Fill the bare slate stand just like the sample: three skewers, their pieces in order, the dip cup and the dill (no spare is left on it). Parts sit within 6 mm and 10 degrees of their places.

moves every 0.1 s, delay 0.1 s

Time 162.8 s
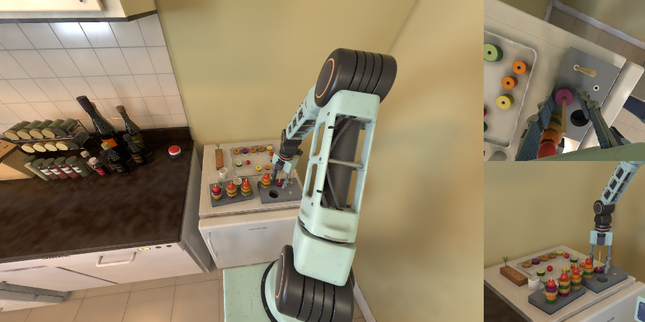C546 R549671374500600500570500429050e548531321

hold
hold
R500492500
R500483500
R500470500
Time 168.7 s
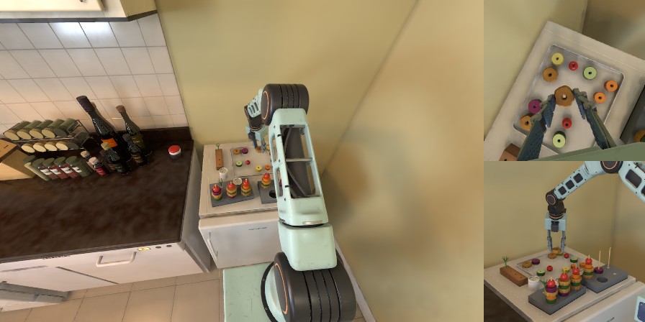C546 R529658420519596521573501432044e526544334

R520479458498506500500
R521480459499506500500
R521480458499506500500
R520481458498506500500
R520481459498505500500
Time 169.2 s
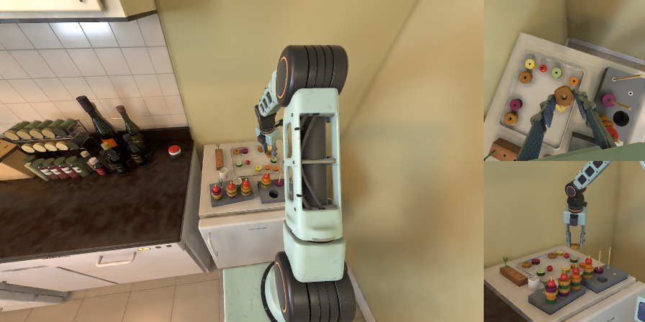C546 R541647397520596518565501424044e530525317

R520483461499505500500
R519484463499504499500
R515487469499503499500
R511490476499503500500
R508493484
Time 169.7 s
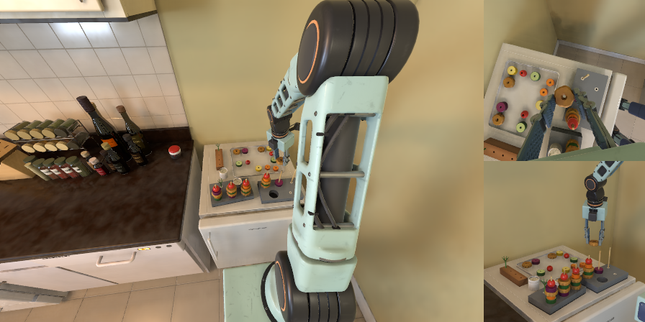C546 R549640381522596517561500421044e532515302

R506496491
R503498496
hold
hold
hold
R498501497
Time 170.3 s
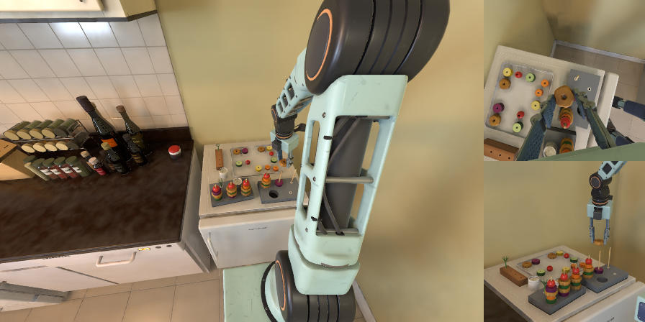C546 R550638379522596516560500420044e533514299

R497501493
R496503490
R496505489
R496507491
R497508494
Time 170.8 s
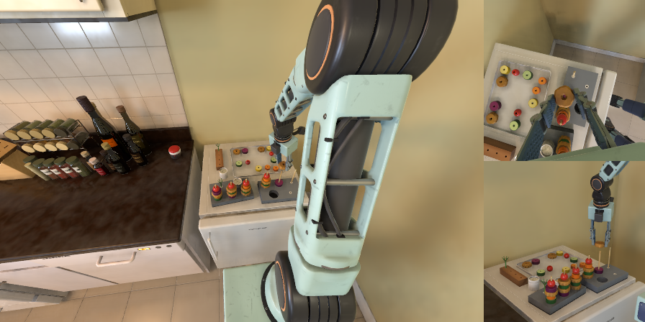C546 R548641374522596517560500420044e532513297

R498508497
R499509499
R500510500
R500512500
R500517500
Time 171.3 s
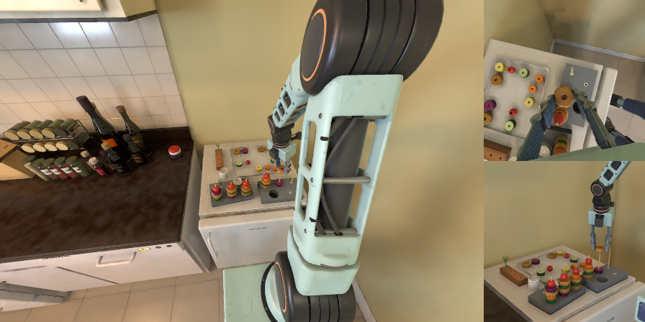C546 R548645373522596516560500420044e531515301

R501522500
R501527500
R500529500
R500528500
R500525500e498513518
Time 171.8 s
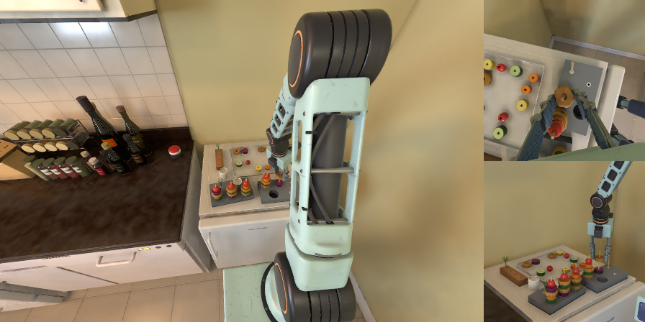C546 R548660373522596516560500420044e529521311

R499520500
R500514500
R500507499
hold
hold
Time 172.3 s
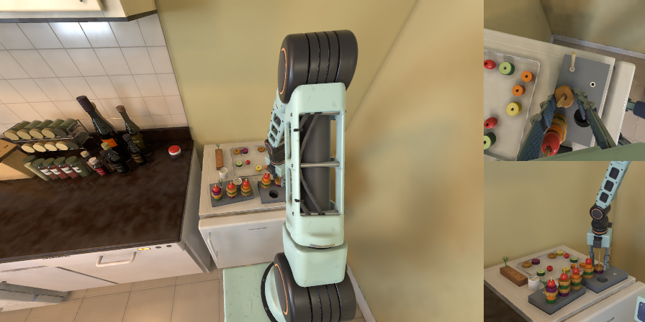C546 R548667373522596516560500420044e528524315

hold
R500501500500500500514
R500501500500500500511
hold
hold
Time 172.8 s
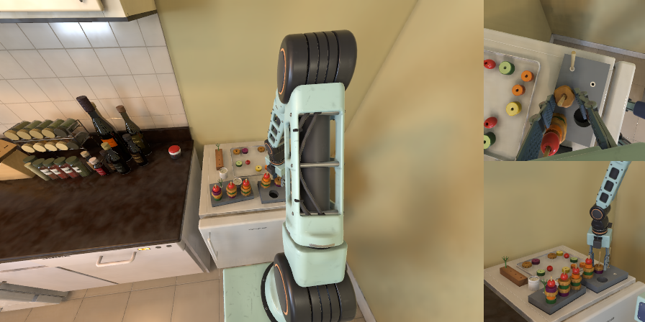C546 R548667373522596516560500420055e527524315

hold
hold
R500493500
R500484500
R500472500
R500462501
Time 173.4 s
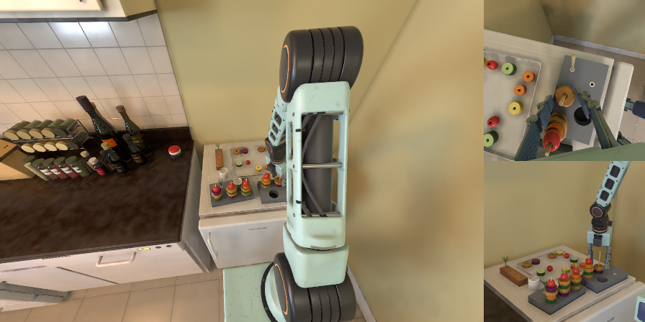C546 R548662373522596516560500420055e529520310

R500457504498500501500
R501459509497499503500
R501470519497499503500
R501480528497499503491
R501494538497498504500
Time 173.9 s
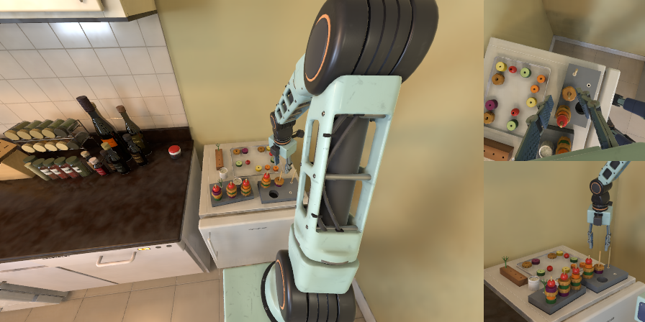C546 R548641381518598513562499421052e535516304

R503505545497498505500
R503515548496498506500
R502521546496498506500
R502526544497498505500e517542541
R502530542497498505500
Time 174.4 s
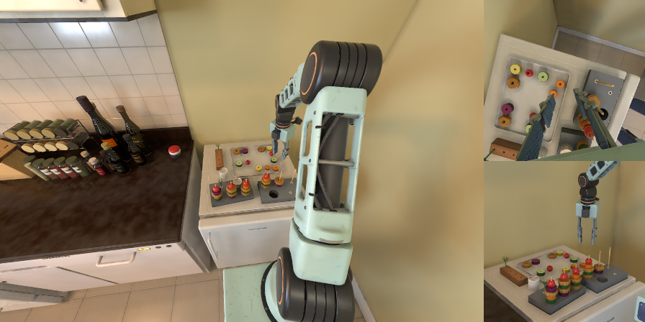C546 R549648403508600506564499423046e542535326

R502532537497498505500
R501533532498498504500
R502530524499498503500
R501525517499499502500
R501518510
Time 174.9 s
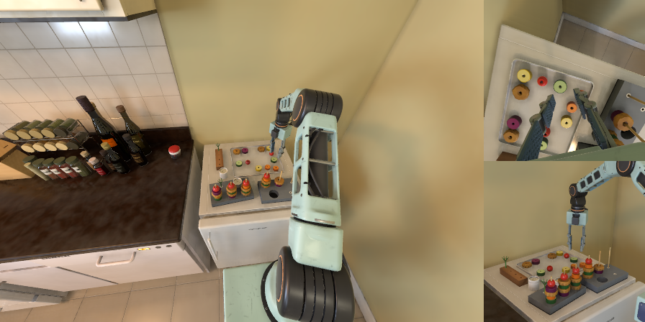C546 R550666421500600499567499425046e546559341

R499512504
R500505501
hold
hold
hold
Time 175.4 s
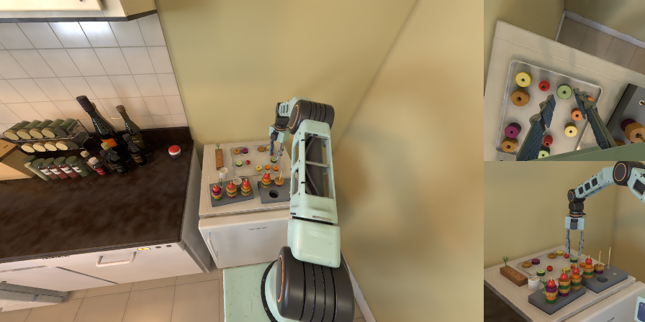C546 R550669422500600499567500425046e546562342

R500503501
R500506501
R500510500
R500513500
R500515500
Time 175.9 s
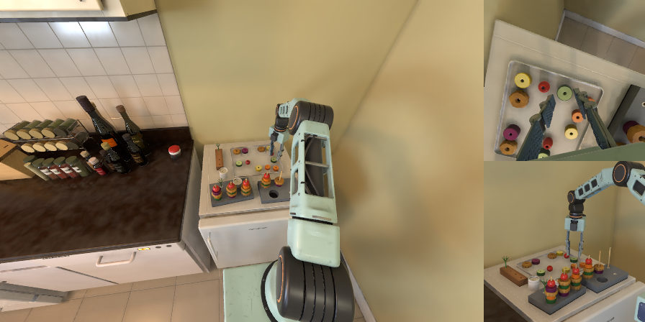C546 R550673422500600499567500425046e546564343

R500515500
R500510500
R500506500
R500503500
hold
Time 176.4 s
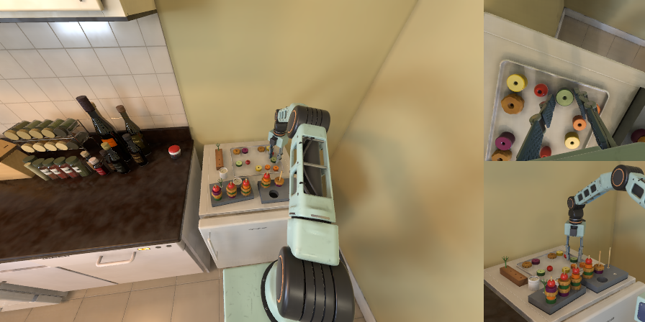C546 R550678422500600499567500425046e546567344

hold
R500500500500500500487
hold
hold
hold
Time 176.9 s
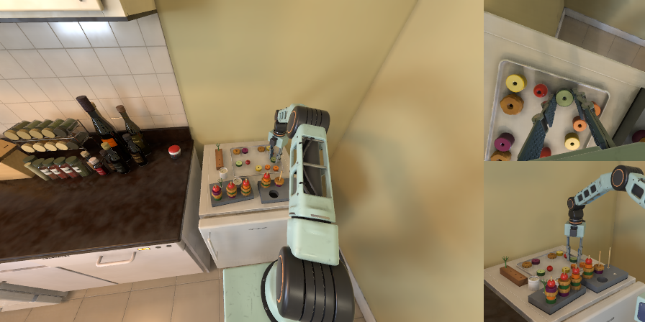C546 R550678422500600499567500425038e546567344

hold
R500500500500500500495
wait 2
R500492500
R500482498
R501470489
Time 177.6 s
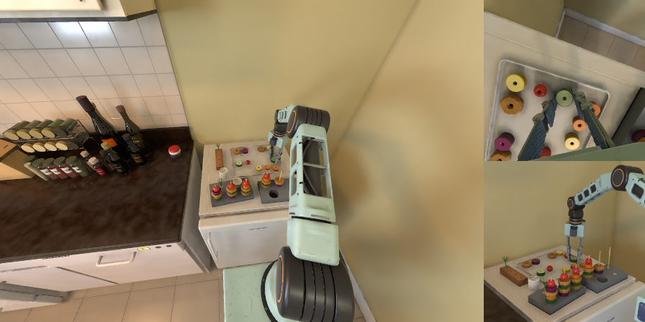C546 R550675422500600500567500425037e546564343

R501463479500499500500
R501459469
R501462461499498501500
R502466457
R503468455498499500500
